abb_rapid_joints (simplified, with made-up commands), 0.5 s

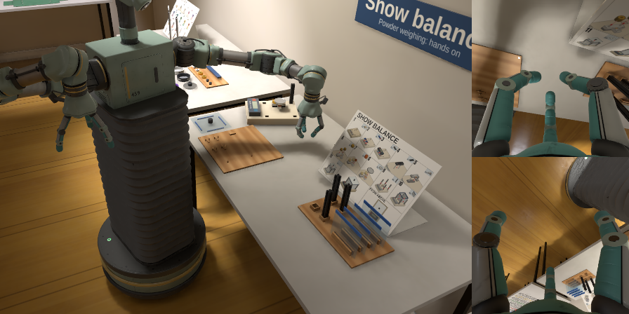R joints 126 67 -94 124 -112 134 100, 339 -328 368, 0 0 -100, 0 100 0, 142, tips 0 -82 147, 71 41 147, -71 41 147. L joints 72 58 -62 76 -145 124 2, 526 469 173, 0 0 -100, 86 50 0, 36, tips 0 26 147, 22 -13 147, -22 -13 146. Torso joints 345. Base. Camera 1399 -661 1029, -62 54 -58, 64 76 2
T_ROB_R: MoveAbsJ [125.6,67.4,-94.5,123.6,-111.9,133.9,100.1], v10, fine, tool0;
T_ROB_R: g_MoveTo 142.1;
T_ROB_R: Set_thumb [0.0,-81.8,146.7];
T_ROB_R: Set_index [70.7,40.8,146.7];
T_ROB_R: Set_middle [-70.7,40.8,146.7];
T_ROB_L: MoveAbsJ [72.5,58.1,-62.3,76.4,-145.4,124.3,1.9], v10, fine, tool0;
T_ROB_L: g_MoveTo 35.7;
T_ROB_L: Set_thumb [0.0,25.9,146.7];
T_ROB_L: Set_index [22.4,-12.7,146.5];
T_ROB_L: Set_middle [-22.5,-13.0,146.5];
Set_torso [345.0];
Set_base [0.0,0.0,0.0];

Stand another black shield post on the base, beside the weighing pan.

T_ROB_R: MoveAbsJ [125.2,67.2,-94.8,122.9,-112.2,133.6,99.7], v150, fine, tool0;
T_ROB_L: MoveAbsJ [72.6,57.5,-62.5,75.5,-145.5,124.3,1.6], v150, fine, tool0;
T_ROB_L: Set_thumb [0.0,26.1,146.8];
T_ROB_L: Set_index [22.0,-12.2,146.5];
T_ROB_L: Set_middle [-22.5,-13.1,146.4];
Set_base [54.9,-21.9,0.0];
